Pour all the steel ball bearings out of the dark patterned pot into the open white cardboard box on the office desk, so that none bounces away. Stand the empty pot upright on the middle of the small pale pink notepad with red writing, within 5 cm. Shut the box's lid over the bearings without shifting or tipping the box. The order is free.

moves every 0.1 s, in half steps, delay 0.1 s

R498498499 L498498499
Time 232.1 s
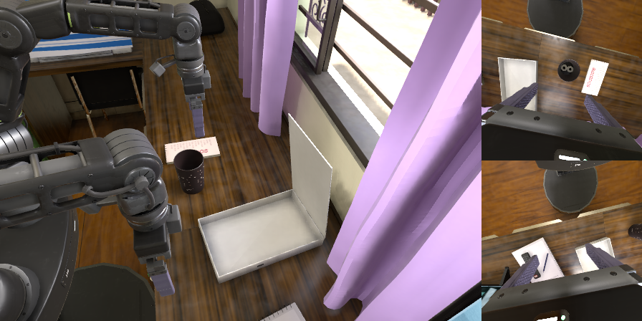C546 R466642321500600500477500597110e394564279 L472642424500600500477500597110e389569409

L497500501498498499500
L495504502497494497500
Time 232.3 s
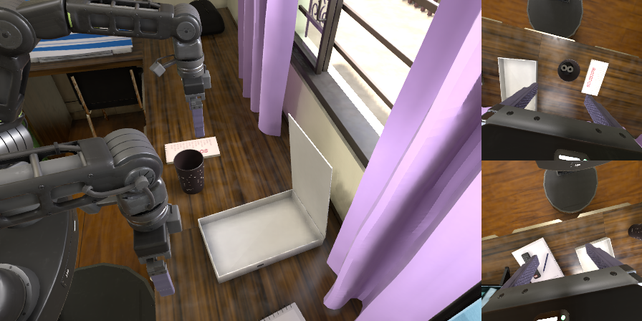C546 R467642321500600500477500597110e394564279 L472642424500600500477500597110e389569409

L494506504497492497500
L495506502496492499500
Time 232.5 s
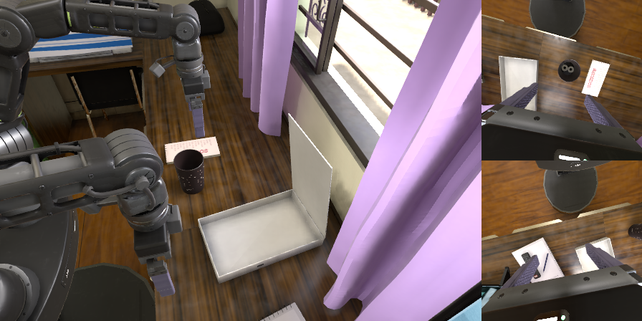C546 R467642321500600500477500597110e394564279 L472642425501600499474502597110e388568410

L492510505492486497500
L488518508488478493500
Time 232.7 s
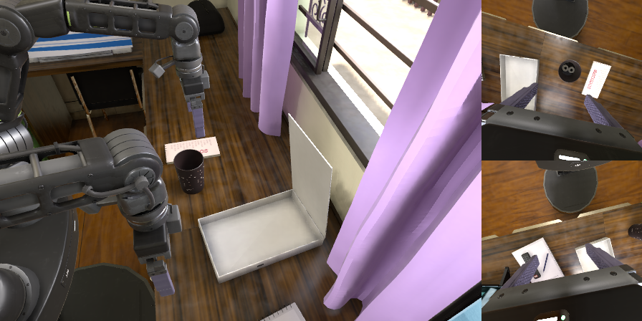C546 R467642321500600500477500597110e394564279 L471643425502600497471503596110e388568410

L485524512486472493500
L483524513484470492500
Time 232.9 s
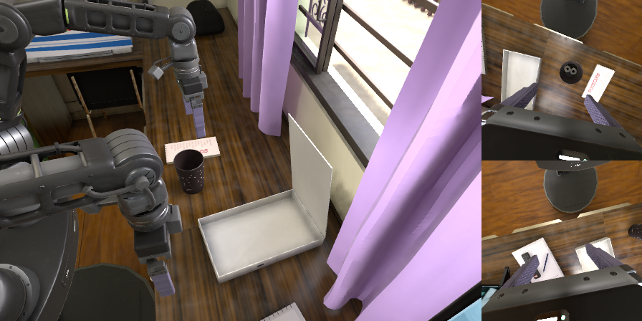C546 R467642321500600500477500597110e394564279 L470646426505600492462509592110e385568412

L483524513481470493500
L484526513481470495500
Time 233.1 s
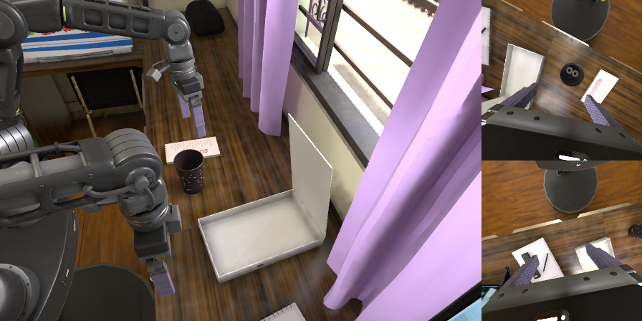C546 R466642321500600500477500597110e394564279 L468649428509599486452516586110e382567414

L484528513481468495500
L484526513481468495500
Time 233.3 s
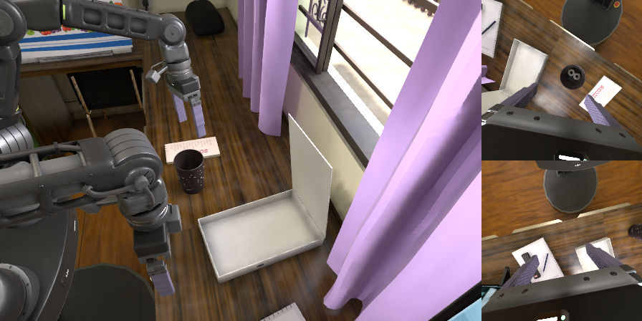C546 R466642321500600500477500597110e394564279 L467652429512597480443523579110e380567417

L483524513480470497500
L483524513477470498500
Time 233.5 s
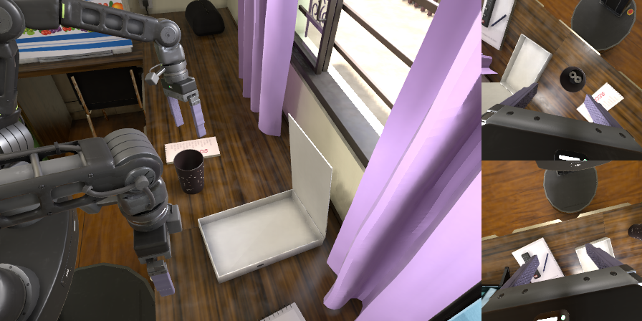C546 R466642321500600500477500597110e394564279 L465655431517595475434530569110e378566419

L484524513477472498500
L484524513478472501500
